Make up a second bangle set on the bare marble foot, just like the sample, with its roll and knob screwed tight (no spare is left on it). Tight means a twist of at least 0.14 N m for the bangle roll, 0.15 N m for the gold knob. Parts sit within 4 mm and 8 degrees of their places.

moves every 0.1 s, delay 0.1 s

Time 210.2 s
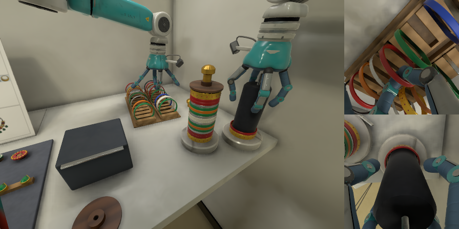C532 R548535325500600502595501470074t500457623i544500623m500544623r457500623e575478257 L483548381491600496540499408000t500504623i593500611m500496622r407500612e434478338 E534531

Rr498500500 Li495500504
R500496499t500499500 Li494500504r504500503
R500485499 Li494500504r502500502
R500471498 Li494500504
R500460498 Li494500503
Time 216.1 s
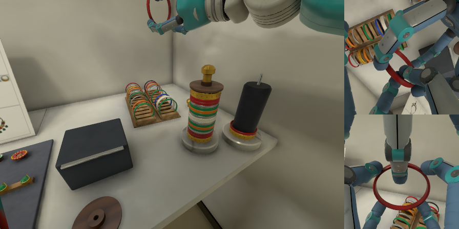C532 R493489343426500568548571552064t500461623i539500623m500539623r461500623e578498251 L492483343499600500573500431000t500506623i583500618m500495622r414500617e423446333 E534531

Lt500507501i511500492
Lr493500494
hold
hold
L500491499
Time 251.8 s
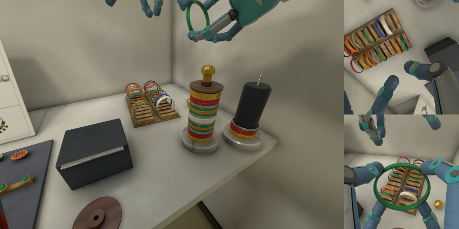C532 R515495332436538567567570525063t500463623i538500623m500539623r462500623e593499243 L487492345502600501564499424014t500513623i596500608m500486623r407500611e416451333 E534531

R517505496485503489500 L491524502501506499500
R517505496485503489500 L490523502501506499500
R516504496486503488500 L490522503501505499500
R516504496486503488500 L490522503501505499500
R515504497485503489500 L490523502501505498500e488505496
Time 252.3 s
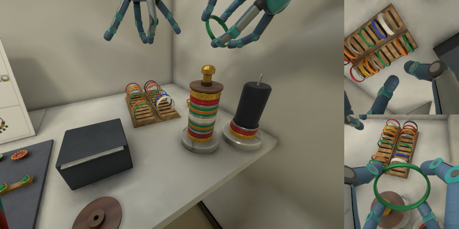C532 R524499330450565557581559505063t500463623i538500623m500539623r462500623e595488246 L483505347504600502557500418014t500513623i596500608m500486623r407500611e411455332 E534531

R516504497485503489500 L490523502501505498500
R516504496485502489500 L491523502500506499500
R517504496485503489500 L492523502501506499500
R516504497486503489500 L492522502501505499500
R515504497486503489500 L492522501501505499500
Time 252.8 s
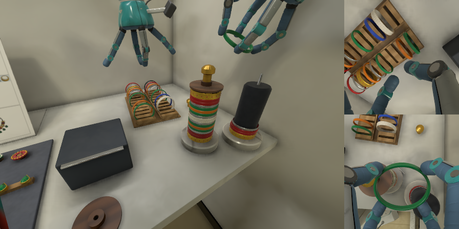C532 R535504328471589536592537484063t500463623i538500623m500539623r462500623e590475251 L478520349507600503547500412014t500513623i596500608m500486623r407500611e404460330 E534531

R515504496485503489500 L493524500501506499500
R516504496485503489500 L494524500501505499500
R515505496486503489500 L494522501500503499500
R513506497486503489500 L494521501500502499500
R510507498486503489500 L496520501
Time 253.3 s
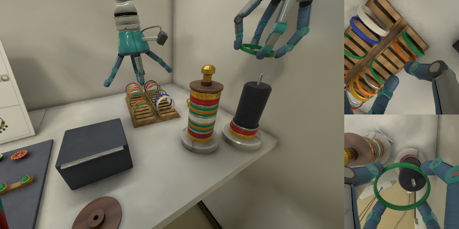C532 R544507326489599513595514473063t500463623i538500623m500539623r462500623e583468255 L475532349509600503540500409014t500513623i596500608m500486623r407500611e402464329 E534531

R508510498489502491500 L497517500
R509516498495501495500 L499515500
R508516498 L500510499
R503508498500500500500 L500503499
R500500499
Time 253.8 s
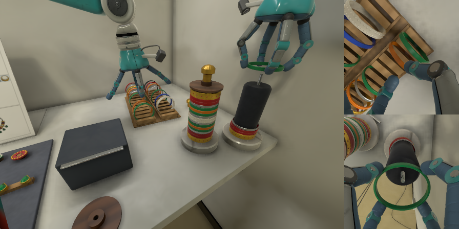C532 R548515325500600500595500469063t500463623i538500623m500539623r462500623e575469257 L474541350509600503540500408014t500513623i596500608m500486623r407500611e402469330 E534531

hold
hold
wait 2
R499497499
hold
Rt500504499i496499500m499494499r506499499
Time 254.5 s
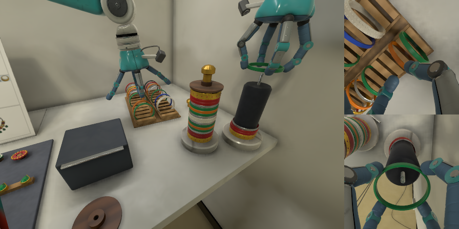C532 R548515325500600500595500469063t500463623i538500623m500539623r462500623e575469258 L474541350509600504540500408014t500513623i596500608m500486623r407500611e402469330 E534531

hold
Ri495499500m499494499r506499499
R500500500i495499499m499494499r506499499
R500509499
R500519498
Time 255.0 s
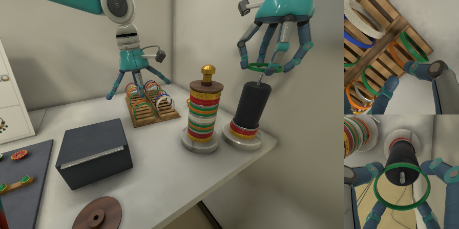C532 R549517325500600500595500469063t500463623i538500623m500539623r462500623e575470257 L474541350509600504540500408014t500513623i596500608m500486623r407500611e402469330 E534531

R500521499i496499499m499494499r506499499e502509499
R500518500i496499499m499494499r506499499 L500500500
R500518499i496499499m499494499r506499499 L500506500
R499521499i495499500m499494499r506499499 L501513499
R499522499i495499500r505499499 L501514499
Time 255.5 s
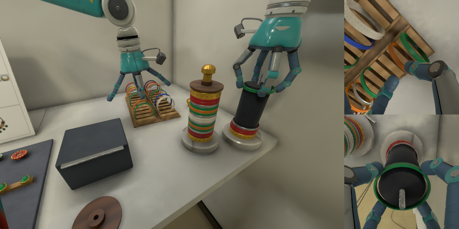C532 R549527325500600500595500469063t500462623i539500623m500539623r462500623e575474257 L474543350509600503540500408014t500513623i596500608m500486623r407500611e402469330 E534531

R499520499i495499500m499495499r505499499 L500511499
R500511499i495499499m499495499r505499499 L500506499e502501501
R499503499i495499499r505499499 Le502497501
Ri495499499r505499499
Ri495499499r505499499 L499498499
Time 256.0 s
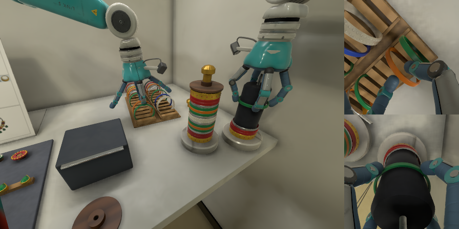C532 R549535325500600500595500469063t500462623i539500623m500539623r462500623e574479257 L475548350509600503540500408014t500513623i596500608m500486623r407500611e403471330 E534531

Ri496499500m500496500r504499500 Lt500497500m500504500r497500497
Rt500501500i499500500m500499500r501500500 Lt500496500m500505500
Rt500499500i501500500m500501500r499500500 Lt500496500m500505500
Rt500498500i502500500m500502500r498500500 Lt500496500m500505500
R500498499t500497500i503500500m500503500r497500500 Lt500496500m500505500
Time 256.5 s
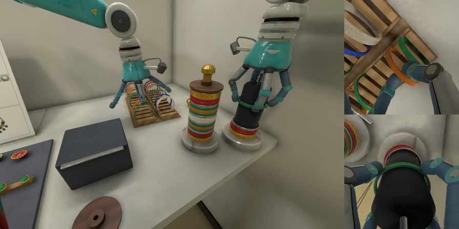C532 R548535325500600500595500469066t500461623i540500623m500540623r461500623e574479257 L475548350509600504540500408005t500509623i596500608m500491624r407500612e403471330 E534531

Rt500495500i504500500m500504500r496500500
Rt500494500i506500500m500505500r494500500 Lt500497498i499500501m500506496r497500497
Ri504500500 Lt500495496i497500503m500510493r500500499
Rt500497500 Li495500504m500509494r502500502
Lt500495498i495500504m500507497r503500502
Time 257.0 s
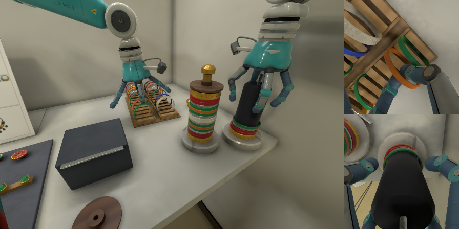C532 R549535325500600500595500469077t500455623i545500623m500545623r455500623e575479257 L475548350509600504540500408000t500506621i594500611m500497621r409500613e403471330 E534531

R500495499 Li495500504r503500502
R500482499 Lt500501502i504500496m500498503r493500494
R499467499 Lt500498502m500501502
R500456500 Lt500499499i505500496m500502499r494500495
R500452500 L499496499t500493497i500500501m500509495r501500500
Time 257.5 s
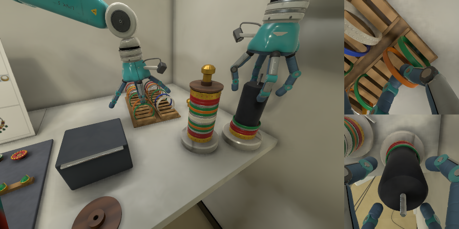C532 R549526324500600500595500469078t500454623i545500623m500545623r455500623e575476257 L475548350509600503540500408000t500506624i594500610m500495624r405500610e403471330 E534531

R495457500503499502500 L500489500t500493496i497500503m500511494r505500504
R489466501506498504500 L501479500i495500504m500509495r505500504
R488475501510498507500e516491495 L501467499i495500504r505500504
R487482501513498510500 L501456498i495500504r505500504
R487488500514497511500 L507451496500496501500i495500504r506500504
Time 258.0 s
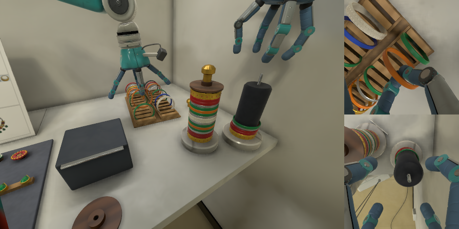C532 R544507326490598514595514473078t500454623i545500623m500545623r455500623e582467255 L475535350509600504540500408000t500505623i590500614m500497623r411500615e402465329 E534531

R486490500514497511500 L514449493499492502500i494500504r506500504
R484491501514497511500 L516449493498490502500
R483491502515497511500 L517449494498489502500r504500502
R482491501515497511500 L517449494498488503500i497500502
R482492500514497511500 L518450494498488503500i497500502r503500501
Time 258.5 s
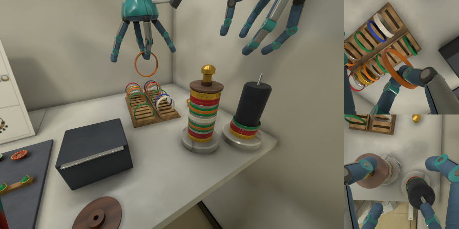C532 R534502327468587539591539486078t500454623i545500623m500545623r455500623e592475250 L484507347504600502557499418000t500505623i584500618m500497623r418500619e410457332 E534531

R483492500514497511500 L517451493498488502500r502500501
R483492501514497511500 L515454493499488502500r502500501e523480502
R484491501515497511500 L513459494499490502500e521481501
R484492501515497511500 L512467496499492502500e520486501
R483492501514497511500 L507480498
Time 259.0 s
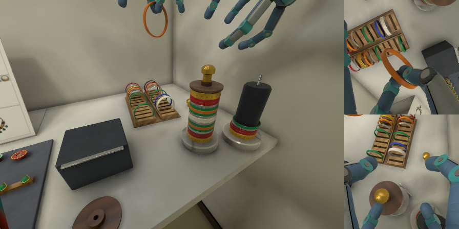C532 R526498328451567556582557503078t500454623i545500623m500545623r455500623e596484246 L491486344501600500571500430000t500505623i581500619m500497623r421500620e420449333 E534531

R482493502514496511500
R481492503515496510500 L499498499500500500500
R481493502515497510500
R483493501514497511500e494523494
R483493501514497511500e493522494
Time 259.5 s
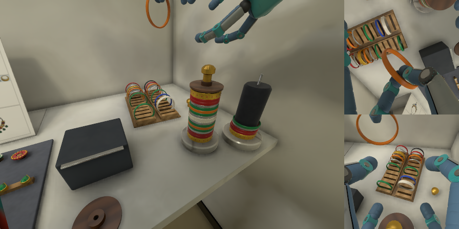C532 R515494330435536567567569527078t500454623i545500623m500545623r455500623e594499242 L492483344500600500573500431000t500505623i581500620m500497623r421500620e423447333 E534531

R484493502515497511500e490523495
R485494503515497511500e490521495
R486495504514497511500
R485495504513497510500
R479495509508499506500
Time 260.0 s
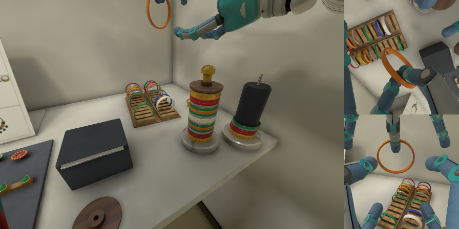C532 R506491332427503569550571550078t500454623i545500623m500545623r455500623e588508241 L492484344500600500573500431000t500505623i581500620m500497623r421500620e423447333 E534531

R475495513503500502500
R482496509
hold
hold
R500498499
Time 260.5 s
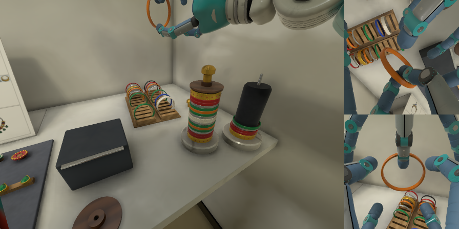C532 R500490336427500569548571552078t500454623i545500623m500545623r455500623e582508245 L492484344500600500573500431000t500505623i581500620m500497623r421500620e423447333 E534531

R498498501
R493498507501500501500
R488498512502499502500
R485498514502499502500
R486499514502500502500e482496509
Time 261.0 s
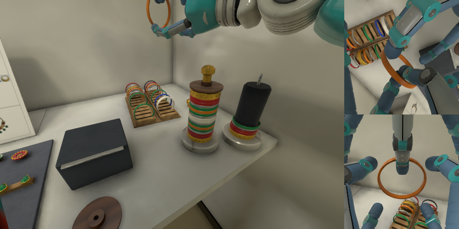C532 R496490340427497568547571553078t500454623i545500623m500545623r455500623e580505247 L492484344500600500573500431000t500505623i581500620m500497623r421500620e423447333 E534531

R491499508e485503504
hold
hold
hold
R499498499t500504500i496500500m500496500r504500500
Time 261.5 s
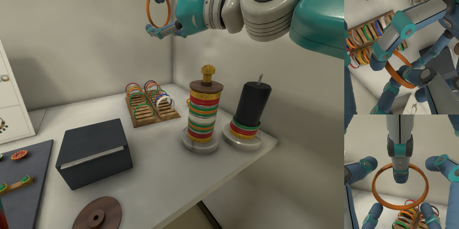C532 R493490343427495568546571554078t500454623i545500623m500545623r455500623e574504249 L492483344500600500573500431000t500505623i581500620m500497623r421500620e423447333 E534531

Rt500512500i488500500m500488500r512500500
Rt500512500i488500500m500488500r512500500
Rt500503500i495500500m500495500r505500500
Rt500503499i493500498m500493499r506500499
hold
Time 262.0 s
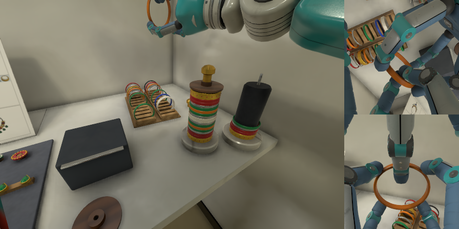C532 R493490343427495568546571554064t500462623i538500624m500539623r462500623e574504249 L492483344500600500573500431000t500505623i581500620m500497623r421500620e423447333 E534531

Rt500504499
Ri494500499m500494499
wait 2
Lt500495497i502500499m500508496r498500499
Lt500500498i507500495m500501498r492500495
Lt500506500i512500492m500493500r486500491
Lt500508500i512500491m500490500r487500491
Li509500493r490500492
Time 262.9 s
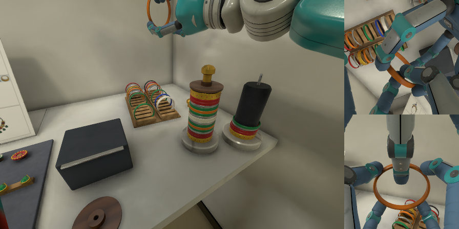C532 R493490343427495568546571554063t500462623i538500623m500538623r462500623e574504249 L492483344500600500573500431002t500509623i589500614m500494622r411500614e423447333 E534531

hold
hold
Li501500499r499500499
L500491499
L500480498r500500501
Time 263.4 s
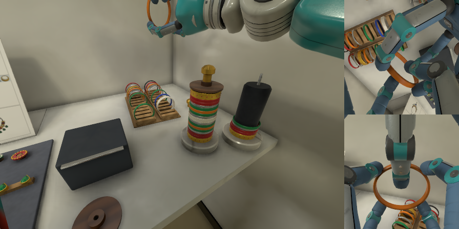C532 R493490343427495568546571554063t500462623i538500623m500538623r462500623e574504249 L493482344500600500573500431014t500514623i596500609m500486623r404500608e423446333 E534531

R506499494 L500478497
R516500484 L500487498r499500500
R525502480498500499500 L499499500
R529504481496501497500 L497508500500502499500
R526504485492501494500 L494513500501503499500
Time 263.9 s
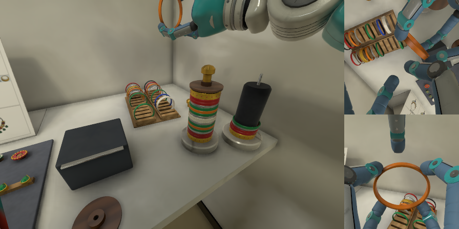C532 R503492336427499569548571552063t500462623i538500623m500538623r462500623e584508243 L492479343500600500572500430014t500514623i596500609m500486623r404500609e423445333 E534531

R519503489488502491500 L493516500501504499500
R516502493486503489500 L494517499500504499500
R517503495485503489500 L494519500500505499500
R517503495485503489500 L493521500501505499500
R517503495485503488500 L493522499501505499500
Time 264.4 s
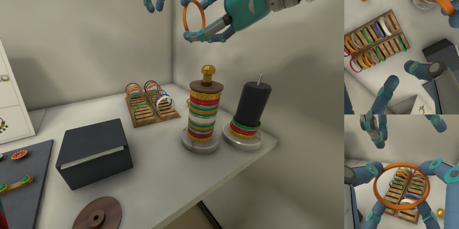C532 R513495333433527569562572532063t500462623i538500623m500538623r462500623e590504242 L489489344502600501566499425014t500514623i596500609m500486623r404500609e419449333 E534531

R517504495485503488500 L492522499501505499500
R516504496485503489500 L492523500501505499500
R516503496486503489500 L492523499501506499500
R516503495486503489500e504472506 L491523498501506499500
R516503495485503489500 L490523498501505499500
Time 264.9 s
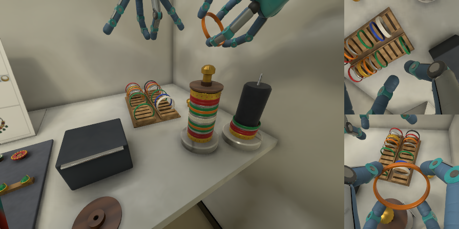C532 R523499330448561559579561507063t500462623i538500623m500538623r462500623e595488245 L485504344504600502557500418014t500514623i596500609m500486623r404500609e411456332 E534531

R515503496485503489500 L491523499500505499500
R515504496485503489500 L492523500500505499500
R516504496485503489500 L492522501501506499500
R516504495485502489500 L492522500501506498500e490504496
R515504496485502488500 L492523499501505498500
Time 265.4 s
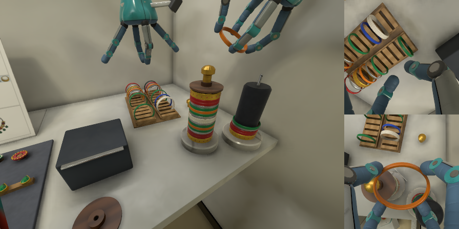C532 R532502328464583542589544489063t500462623i538500623m500538623r462500623e593478249 L481516344506600503549500413014t500514623i596500609m500486623r404500609e407459331 E534531

R515504497486503488500 L493523499501506499500
R516504498486503489500 L494524500501506499500
R517506498485503489500 L494524500501505499500
R516505498485503489500 L495523500
R513505498486503488500 L495520499500501500500
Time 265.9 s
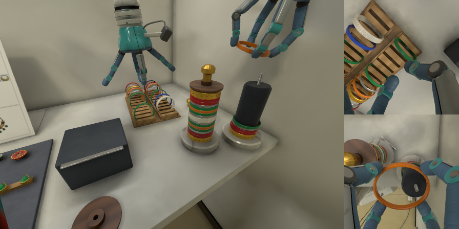C532 R543507326487598515595516474063t500462623i538500623m500538623r462500623e582468255 L477531344508600504541500409014t500514623i596500609m500486623r404500609e403464330 E534531

R511506498486503489500 L496518498
R510510498489503491500 L497517498
R510515498 L499515499
R508514498499500499500 L500510500
R504507498
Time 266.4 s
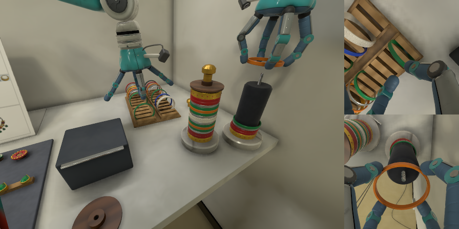C532 R549514325500600500595500470063t500462623i538500623m500538623r462500623e574468258 L476541344508600503540500408014t500514623i596500609m500486623r404500609e403469330 E534531

hold
L499498499
hold
R500504499500500499500
R499514499499500498500
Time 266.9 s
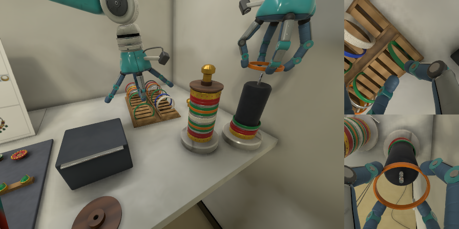C532 R549515325500600500595500470063t500462623i538500623m500538623r462500623e574468258 L476541344508600503540500408014t500514623i596500609m500486623r404500609e403469330 E534531

R498520498499500498500
R499519498
R499518499 L500502499
R499520499e499507501 L500509499
R499522499e500509499 L499513499
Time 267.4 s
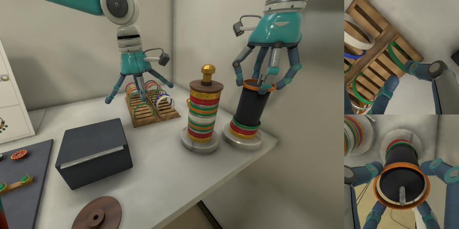C532 R548527325502600499595498470063t500462623i538500623m500538623r462500623e574474258 L476543344508600503540500408014t500514623i596500609m500486623r404500609e403470330 E534531

R500522499 L499512500
R499517498 L499507500
R499507499 L499502500
hold
hold
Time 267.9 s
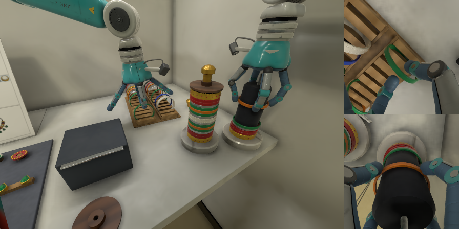C532 R548535325502600499595498470063t500462623i538500623m500538623r462500623e573479257 L476548344508600503540500408014t500514623i596500609m500486623r404500609e404472331 E534531

Rt500502500i496499500m500495499r505499499 Lt500496500m500504500r499500499
Rt500501500i499500500m500498500r502500500 L500498499t500495500m500505500
Rt500499500i501500500m500501500r499500500 Lt500495500m500505500
R500498499t500498500i502500500m500502500r498500500 Lt500495500m500505500
Rt500497500i503500500m500503500r496500500 Lt500495500m500505500
Rt500496500i504500500m500505500r495500500 Lt500498498m500504497r499500499
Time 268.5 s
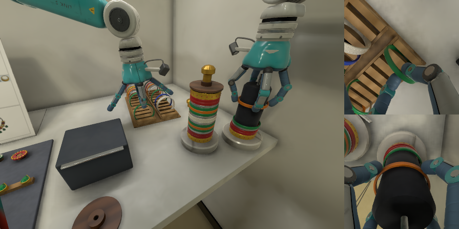C532 R549535325502600499595498470066t500460623i540500623m500540623r461500623e573479257 L476548344508600503540500408004t500508624i596500609m500490624r405500610e404472331 E534531

Rt500495500i505500500m500506500r494500500 Lt500495496i497500503m500509494r501500501
Rt500496500 Li495500504m500509494r504500503
Rt500497500i503500500 Lt500493497i495500504m500509496r505500504
Li495500504m500507497r505500504
R499496499 Li495500504m500505498r505500504
